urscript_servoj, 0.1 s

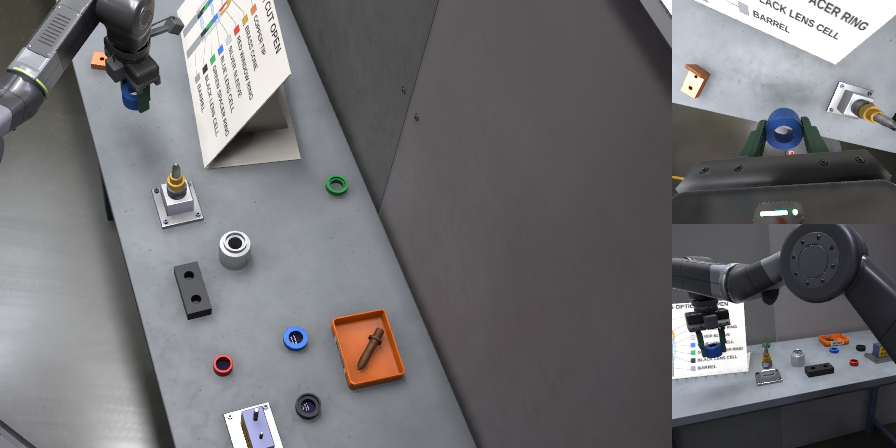R joints -55 57 24 0 99 -154, 516 536 149, 0 0 -100, 48 -88 0, 47. Torso joints 334. Camera 510 -647 1582, 19 51 -84, 98 -18 12
servoj([-0.9581, 0.9970, 0.4215, 0.0001, 1.7206, -2.6792])
rq_move(147)
set_torso([0.334])

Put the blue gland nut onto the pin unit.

servoj([-0.9272, 0.9546, 0.4618, -0.0004, 1.7246, -2.7098])
rq_move(170)
